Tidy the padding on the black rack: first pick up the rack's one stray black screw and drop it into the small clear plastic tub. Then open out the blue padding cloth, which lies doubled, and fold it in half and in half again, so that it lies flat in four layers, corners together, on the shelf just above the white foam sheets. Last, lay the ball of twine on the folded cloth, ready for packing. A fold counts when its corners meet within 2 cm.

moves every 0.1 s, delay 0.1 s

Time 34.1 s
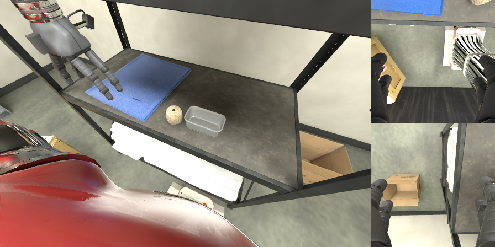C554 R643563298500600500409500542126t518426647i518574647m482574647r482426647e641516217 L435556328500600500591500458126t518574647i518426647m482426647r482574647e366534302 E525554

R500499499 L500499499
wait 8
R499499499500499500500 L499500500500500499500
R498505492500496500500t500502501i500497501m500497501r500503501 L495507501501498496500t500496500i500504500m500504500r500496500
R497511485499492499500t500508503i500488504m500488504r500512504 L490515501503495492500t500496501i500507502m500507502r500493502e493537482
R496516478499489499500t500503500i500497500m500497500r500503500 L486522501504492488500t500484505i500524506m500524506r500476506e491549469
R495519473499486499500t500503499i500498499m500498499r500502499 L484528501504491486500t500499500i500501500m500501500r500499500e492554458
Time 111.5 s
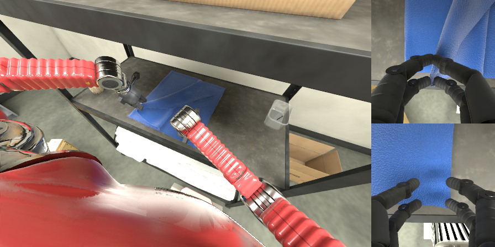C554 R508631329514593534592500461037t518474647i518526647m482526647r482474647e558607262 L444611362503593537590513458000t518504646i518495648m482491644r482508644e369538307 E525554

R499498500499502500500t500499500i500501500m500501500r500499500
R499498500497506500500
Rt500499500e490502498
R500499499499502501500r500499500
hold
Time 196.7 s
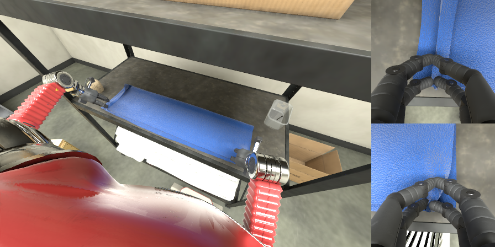C554 R560635304515587547593504463000t518498647i518506649m482501643r482486649e539622206 L382635387523590536592491463000t518504646i518495648m482494643r482508645e373581284 E525554

hold
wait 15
R499500497 L498501497
R498500494 L496501494
R497500492 L495501492
R496500491 L495501492
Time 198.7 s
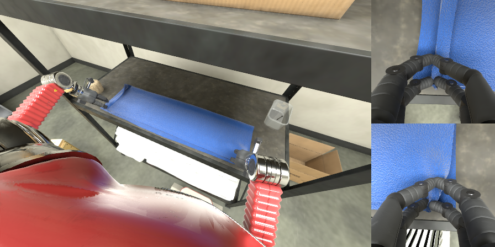C554 R560635303515587547593504463000t518498647i518506649m482501643r482486649e538622204 L381635385523590536592491463000t518504646i518495648m482494643r482508645e372582282 E525554

R496500491 L495502492
R497501492e503500490 L496502492
R498500495e504500493 L497501494
R500500497e502500497
hold
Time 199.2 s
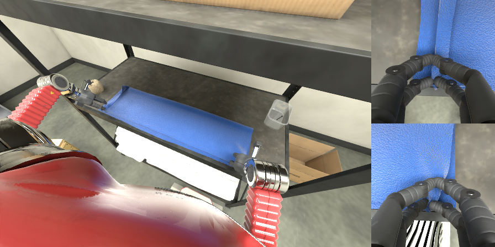C554 R558635300515587547593504463000t518498647i518506649m482501643r482486649e538621201 L380635383523590536592491463000t518504646i518495648m482494643r482508645e372582280 E525554

hold
R500500499
hold
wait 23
Re509501499
Re521503498
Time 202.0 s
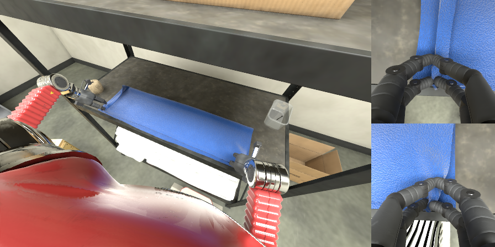C554 R558635300515587547593504463000t518498647i518506649m482501643r482486649e540622201 L380635383523590536592491463000t518504646i518495648m482494643r482508645e372582280 E525554

Re530504499
Re533503500
Re533502500
R500499499500500499500e530501501 L499500499
R500493500501501496500e519500502 L500495500500500498500
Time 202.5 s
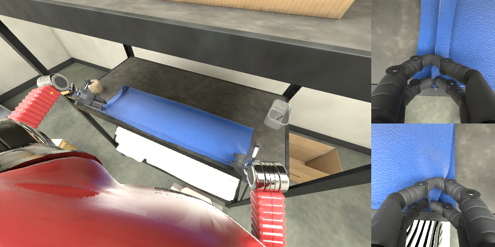C554 R558635300515587547593504463000t518498647i518506649m482501643r482486649e555623201 L380635383523590536592491463000t518504646i518495648m482494643r482508645e372582280 E525554

R500487501503502493500e507500503 L500488501501499496500
R500483501504503491500 L500483502503498495500
R501481502505503491500 L501480503503498495500
R501478504505503491500 L502477505503497494500
R502477507505502490500 L503476508504497493500
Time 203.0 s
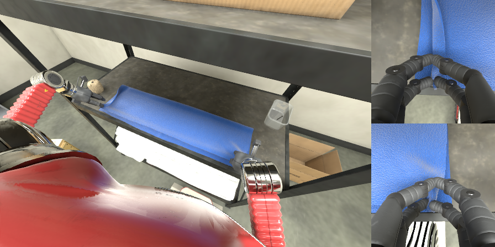C554 R559627301528581551591494459000t518498647i518506649m482501643r482486649e556623204 L381627384529587540593485465000t518504646i518495648m482494643r482508645e372582279 E525554

R503474510505500490500 L503474511505497493500
R505473512506499491500e507501518 L505473513505496492500e504503506
R506473514506499492500e509500519 L506472515506496492500e504504508
R507474515506498493500e508499519 L506473515506496492500e504502508
R506473516506498494500e508499520 L505473516506496492500
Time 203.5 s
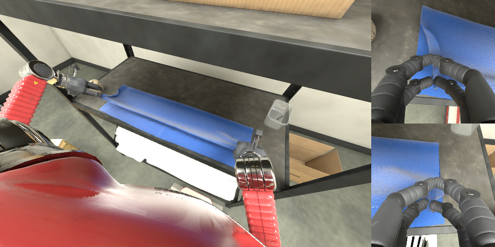C554 R561614307541570559589484458000t518498647i518506649m482501643r482486649e558623213 L384614391538578550592474470000t518504646i518495648m482494643r482508645e373583282 E525554

R507473516506498494500 L506473517506496492500
R508474518505498494500 L507474518506497492500
R509475519505498494500 L507476518507497493500
R509476520504498494500 L508477519507497493500
R509477520504499495500e509495523 L508477519507497493500
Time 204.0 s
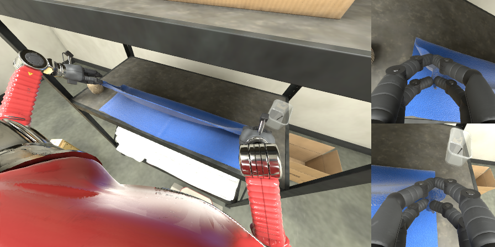C554 R566600317545559567589478459000t518498647i518506649m482501643r482486649e562622225 L388600401545566561589465473000t518504646i518495648m482494643r482508645e375583288 E525554

R509478520504499496500e510494522 L508477520507497493500
R510478520504499496500e509494522 L509478520508496493500
R510478521504499495500e508494521 L509479520508496494500
R509479520504499495500e508494520 L508479519507497494500
R508480518504499496500e508493517 L507480518506498494500
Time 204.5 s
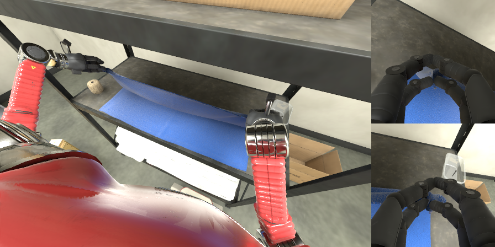C554 R571588329548550572588474460000t518498647i518506649m482501643r482486649e566619237 L393588412548552571586457473000t518504646i518495648m482494643r482508645e378583294 E525554

R507483516504499497500e507494514 L506482515506498495500
R504489509502499498500 L504489509504498497500
hold
R500498499
hold
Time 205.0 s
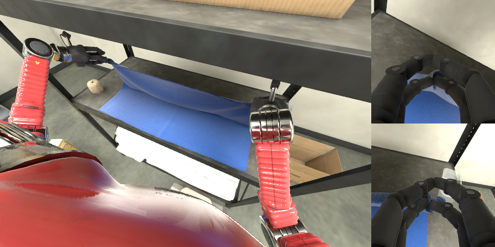C554 R573583334549546574587472460000t518498647i518506649m482501643r482486649e568617242 L395583417549544575584454472000t518504646i518495648m482494643r482508645e380584297 E525554

hold
hold
hold
hold
hold
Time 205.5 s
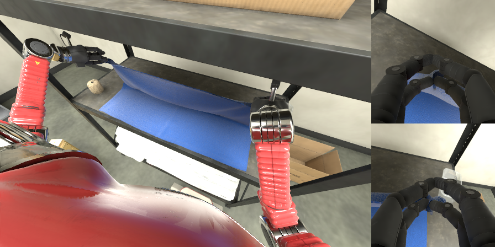C554 R573583334549546574587472460000t518498647i518506649m482501643r482486649e568617242 L395583417549544575584454472000t518504646i518495648m482494643r482508645e380584297 E525554

hold
hold
hold
hold
Re509498500
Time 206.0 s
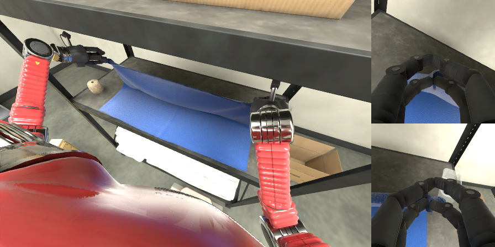C554 R573583334549546574587472460000t518498647i518506649m482501643r482486649e568617242 L395583417549544575584454472000t518504646i518495648m482494643r482508645e380584297 E525554

Re518496502
Re522494504
R499501496 L498501496499501501500
R495507488499501500500 L493507489497502502500
R492512481497502500500 L489512483495502502500
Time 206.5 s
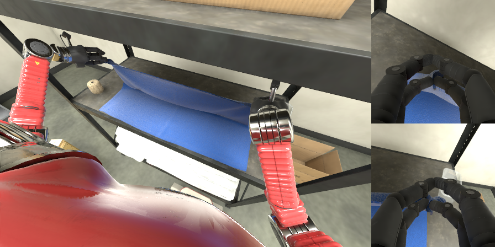C555 R572584333549546574587472460000t518498647i518506649m482501643r482486649e574616241 L394584416549545574584454472000t518504646i518495648m482494643r482508645e379583295 E525554

R491515478497502501500 L488514480495503503500
R491515479497501501500 L489515481495503504500
R492516480496501501500 L489516481494503504500
R492516480496501501500e484509479 L490515481494503504500
R492517480496502501500e479510475 L490516481494503505500
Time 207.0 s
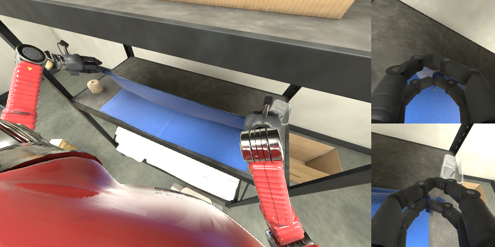C554 R568592323550551570587471460000t518498647i518506649m482501643r482486649e569620231 L389592406550555567586456472000t518504646i518495648m482494643r482508645e376583290 E525554

R491517480496502501500e480508475 L491517481495503505500
R491516481496501501500e480506474 L491517481495503505500
R492518481496501501500e480505473 L491518481494503505500
R492518481496501502500 L491517482494503505500
R492518482495500502500e498502481 L492518482495503506500
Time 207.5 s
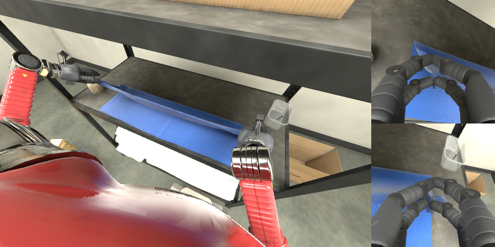C554 R563602312549557565587471460000t518498647i518506649m482501643r482486649e559623217 L384602396548565558588461472000t518504646i518495648m482494643r482508645e374583284 E525554

R493519483495500503500e510500486 L493519483495503506500
R495520484495500504500e517499489 L494520484495503506500
R495521485494500505500e519498491 L494521485496503506500
R495522486493500506500e516498491 L494522485496503506500
R495522487493499506500e512499490 L494522486496503506500
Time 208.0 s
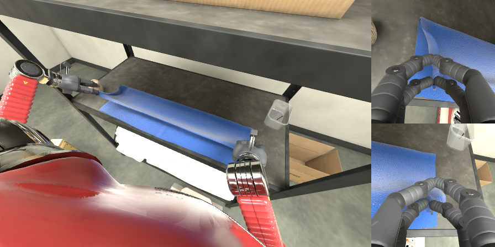C554 R559614303545567560589474462000t518498647i518506649m482501643r482486649e566623210 L381614387544575550590468470000t518504646i518495648m482494643r482508645e373584279 E525554

R496521488494499506500e510499489 L495521488497503506500
R497520489494500506500e506499489 L495520488497502505500
R497519490494500506500 L496518490497502505500
R497517492495500505500 L497517491497501504500e502504496
R498514494496500504500 L497515492498501503500
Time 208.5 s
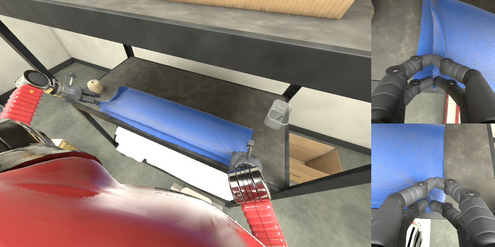C554 R557625298536577553592481465000t518498647i518506649m482501643r482486649e568622204 L378625381539581544591474468000t518504646i518495648m482494643r482508645e373585276 E525554

R499513495496500504500e494500490 L498513494499501503500
R499512495497501504500e492500491 L498512495
R499511495497501503500e494500492 L498511495499500502500
R500508497497500502500 L498508496
R500504499 L499503499
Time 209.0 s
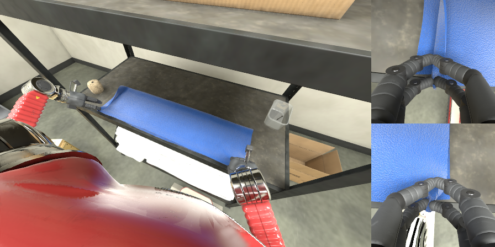C554 R556632295531582548593485465000t518498647i518506649m482501643r482486649e565622200 L377632378536584542592477468000t518504646i518495648m482494643r482508645e374587274 E525554

hold
hold
hold
R501499500
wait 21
R501499502 L501499502
R502500504 L501499503
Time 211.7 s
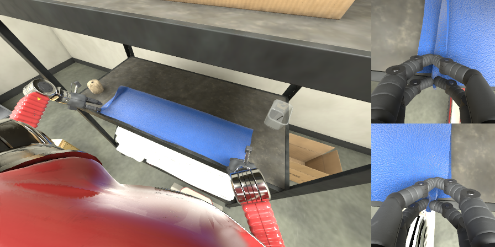C554 R556633295531583547593485466000t518498647i518506649m482501643r482486649e565622200 L377633378536584542592477468000t518504646i518495648m482494643r482508645e374587274 E525554

R503500505 L501500504
R502500504 L501500504
L501499503
R501499501
hold
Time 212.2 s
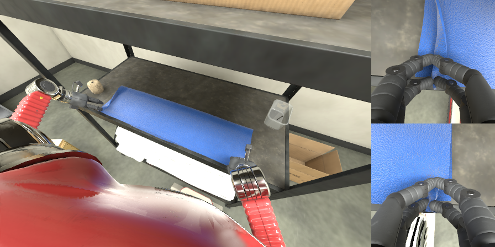C554 R556633296531583547593485466000t518498647i518506649m482501643r482486649e565623201 L378633380536584542592477468000t518504646i518495648m482494643r482508645e374587275 E525554

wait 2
Rt500531478i500453462r500547465 Lt501469479
Rt500521485i500464473m500476483r500538475 Lt501479486i500534475m500523485r500473482
Rt500497496i500492491m500501498r500512491 Lt500502496i500506492m500501498r500496496
Rt500482499i500517497m500523503r500490497 Lt500520500i500481498m500482503r500516501
Rt500477501i500522499m500527504r500485498 Lt500522501i500477500m500478504r500520502
Rt500480502m500529504r500483500 Lt500519502m500477503r500521502
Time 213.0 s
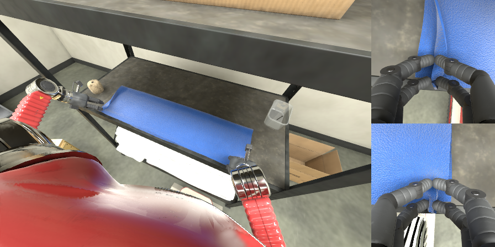C554 R557633296531583547593485466016t518483646i518516645m482516645r482481646e565623201 L378633380536584542592477468019t518519646i518484645m482482645r482519645e374587275 E525554

Rm500513502r500490501 Lm500489501r500511501
Rm500503500r500497500 Lm500497500r500503500
Lr500498500
Rr500501500 Lm500502500
hold
Rm500499500
hold
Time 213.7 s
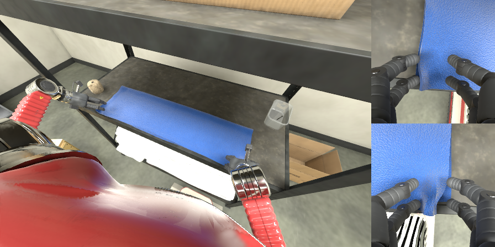C554 R557633296531583547593485466039t518472647i518527646m482528646r482472646e565623202 L378633380536584542592477468039t518528647i518473647m482472646r482528646e374587275 E525554

hold
R500500499501500502500
R501500498502500505500 L499499500
R502500497502500507500 L498498500
R502500497502500507500 L498498501
R501500498502500507500 L498499501
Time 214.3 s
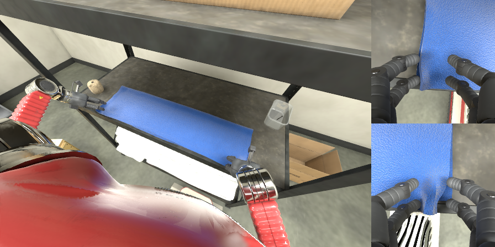C554 R557634296524584549594494466039t518472647i518527646m482528646r482472646e566622198 L377633380536584542592477468039t518528647i518473647m482472646r482528646e374586276 E525554

R501500498502499507500 L498499501
R501499497502499507500
R502499497502499506500 L499498500
R501500497501500506500e507498492 L498498501
R501500498501500507500 L498498501
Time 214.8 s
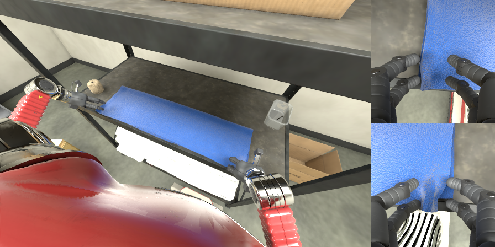C554 R557634294513584552594507467039t518472647i518527646m482528646r482472646e568621193 L376633381536584542592477468039t518528647i518473647m482472646r482528646e374586276 E525554

R502500498502499507500 L498498501
R501500498502499507500
R497498499501500505500 L497497501
R493497502501500502500 L496495502
R491496504501500501500 L496493502
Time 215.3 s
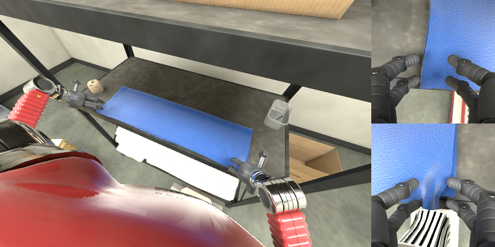C554 R556634294504584554593517468039t518472647i518527646m482528646r482472646e569620190 L375632381536584542592477468039t518528647i518473647m482472646r482528646e374585277 E525554

R490494505 L497492501
R491490504 L498489501
R492486504 L498485502
R494483505 L501482502499501501500
R496481508500501499500 L506480503499501502500
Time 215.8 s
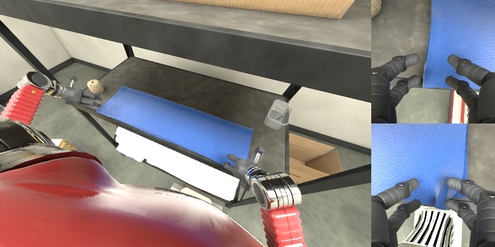C554 R552629297504584555593517468039t518472647i518527646m482528646r482472646e565622196 L374626382535584541592477467039t518528647i518473647m482472646r482528646e372582278 E525554

R500483515501502496500e497504528 L519482508498503505500
R505487524502504493500e499503532 L532486512496505509500
R508491530502506492500e498502533 L541488515496506512500
R508493531502506491500 L543489516496506512500e499482527
R506496529502505492500 L544491514495505511500e501481530
